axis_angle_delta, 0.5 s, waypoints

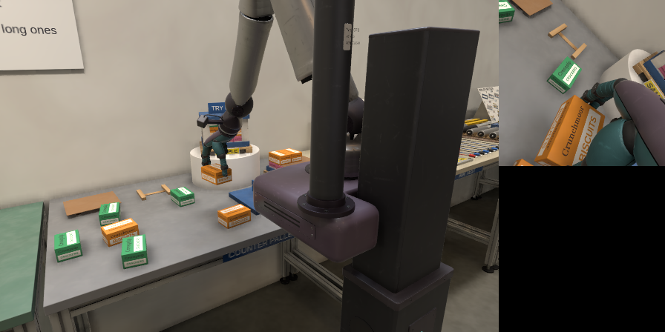R 464 106 986, 0 0 -100, 99 14 0, 82, tips 15 -1 125, 24 96 126, 6 96 125, -11 43 56, -22 41 51. Base. Camera -392 490 1275, 82 -49 -29, -52 -86 -3

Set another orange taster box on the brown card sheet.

position: 2.9 -20.8 1.2; rotation: -0.04 0.04 -1.00 3.5; gripper: 6.7; thumb: 0.1 1.1 0.1; index: 0.0 -0.5 0.1; middle: 0.0 -0.7 0.0; ring: 0.0 0.0 0.0; little: 0.1 -0.1 0.1
base: 0.0 0.0 0.0
